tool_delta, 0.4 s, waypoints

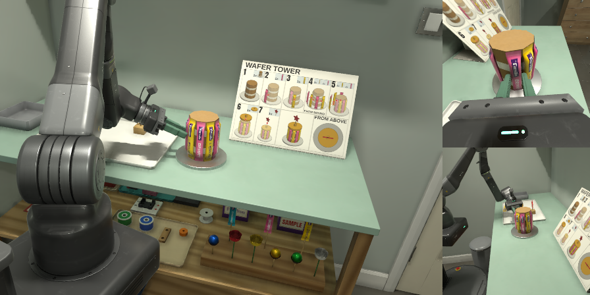R -81 470 992, 90 42 8, 9 0 -100, 23. Base. Camera 561, 4 46 89, 100 -9 0

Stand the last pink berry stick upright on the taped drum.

R499501504500500500495 B500500500
